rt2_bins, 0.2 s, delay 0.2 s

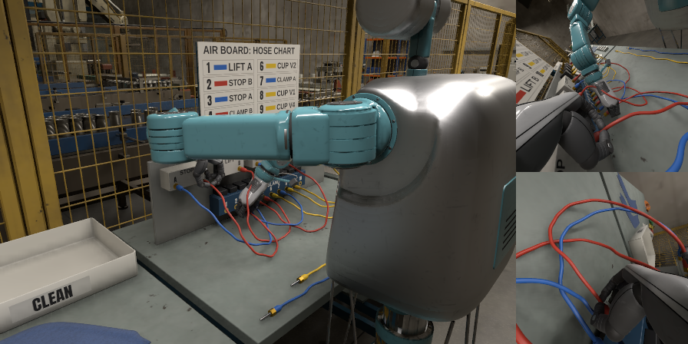R 539 -1 49, 42 -17 -89, 0 98 -19, 0, tips 18 36 108, 19 53 109, 6 44 74. L 539 141 178, 2 0 -100, 0 100 0, 0, tips 18 -36 107, 19 -53 109, 6 -43 74. Base. Camera -265 741 541, 68 -67 -30, -70 -71 0

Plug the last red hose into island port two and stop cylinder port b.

0 134 128 128 128 128 128 255 129 136 122 129 121 122 128 128 127 133 128 128 128 128 128 255 129 121 123 130 134 123 128 128 127 128 128 128
